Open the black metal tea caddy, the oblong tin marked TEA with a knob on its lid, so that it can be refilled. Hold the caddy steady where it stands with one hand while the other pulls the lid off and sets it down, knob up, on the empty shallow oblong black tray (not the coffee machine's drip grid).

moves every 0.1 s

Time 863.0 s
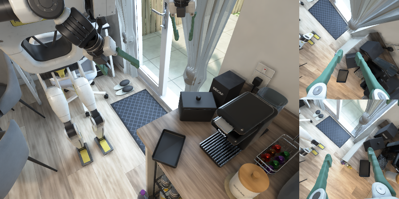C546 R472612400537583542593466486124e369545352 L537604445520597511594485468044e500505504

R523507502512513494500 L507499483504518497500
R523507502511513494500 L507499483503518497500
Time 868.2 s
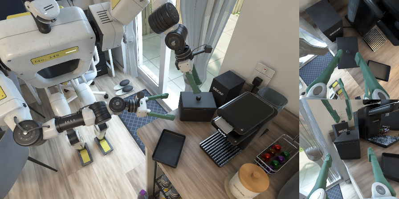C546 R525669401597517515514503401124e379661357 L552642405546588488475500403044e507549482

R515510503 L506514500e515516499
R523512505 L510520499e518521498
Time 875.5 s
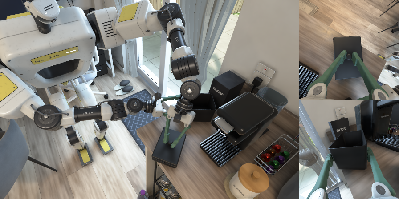C546 R543674405597518515515503401116e394657373 L519675353474588461418501557019e522587456

R500500500500500499515 L500500500500500500525
hold
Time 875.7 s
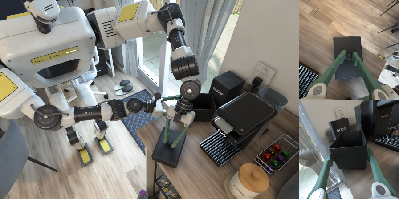C546 R543674405597517515515503401118e394657373 L519675353474588461418501557026e522587456

hold
R500500500500500500500
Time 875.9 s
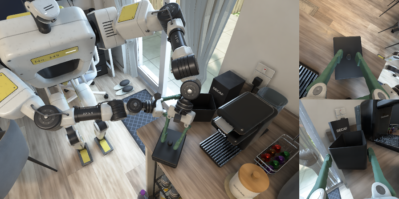C546 R543674405597517515515503401124e394657373 L519675353474588461418501557044e522587456

hold
hold
R496499499 L500496500
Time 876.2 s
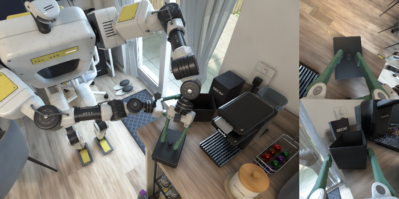C546 R543674405597517515515503401124e394657373 L519675353474588461418501557044e522587456

R488499497 L501487501
R478497495 L503477504
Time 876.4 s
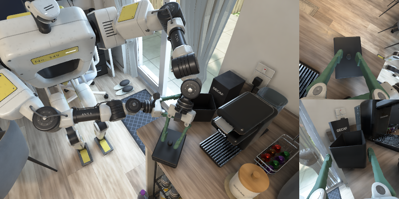C546 R541674405597517515515503401124e392658371 L519673353474588461418501557044e522585457

R470493493 L505469509
R466489492 L508466514e500485515
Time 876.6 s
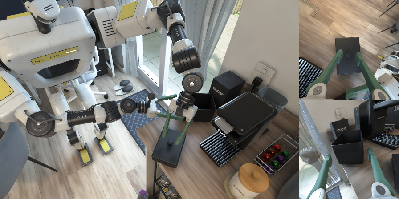C546 R534673403597517515515503401124e386660365 L520666355474588461418501557044e521582459

R465486492 L511466517
R469485493 L512471517
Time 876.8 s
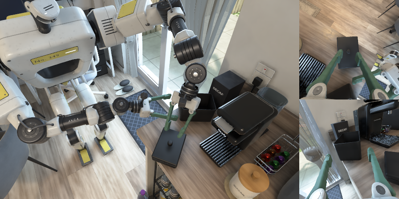C546 R527670402597517515514503401124e380661359 L523658359474588461418501557044e522578463

R475486494 L511477515
R484491497 L507485511
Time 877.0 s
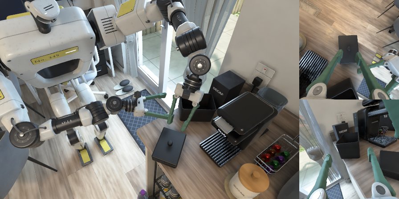C546 R522667401597517515514503401124e376661354 L525654362474588461418501557044e521576466

R493496499
hold
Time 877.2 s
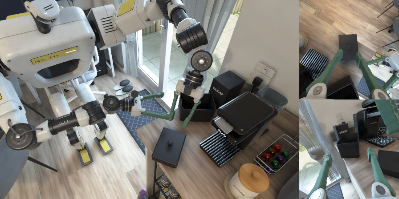C546 R519666400597517515515503401124e375661353 L526651364474588461418501557044e521575467

hold
hold
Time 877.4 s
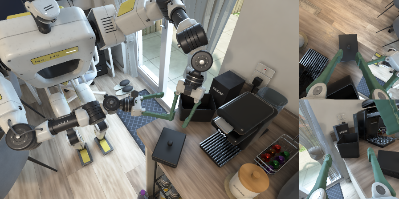C546 R519666400597517515515503401124e375661353 L526651364474588461418501557044e521575467

L500499500
hold
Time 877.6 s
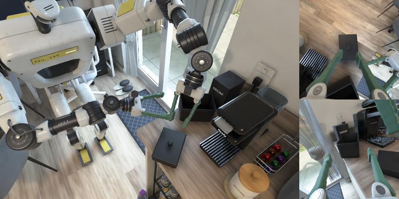C546 R519666400597517515515503401124e375661353 L526651364474588461418501557044e521575467

hold
hold
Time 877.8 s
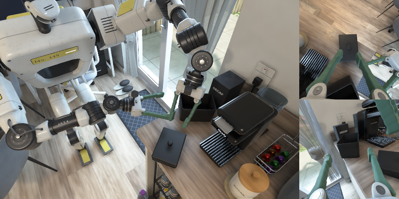C546 R519666400597517515515503401124e375661353 L526651364474588461418501557044e521574467

hold
hold
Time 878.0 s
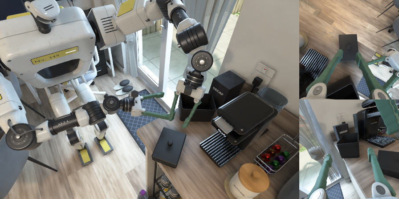C546 R519666400597517515515503401124e375661353 L526651364474588461418501557044e521574467

hold
hold
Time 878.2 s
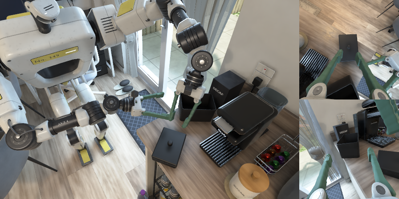C546 R519666400597517515515503401124e375661353 L526651364474588461418501557044e521574467

hold
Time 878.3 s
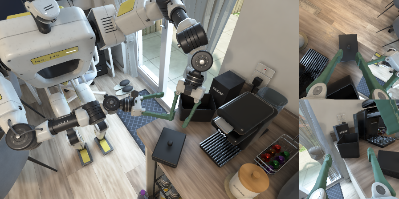C546 R519666400597517515515503401124e375661353 L526651364474588461418501557044e521574467

hold
hold
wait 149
done
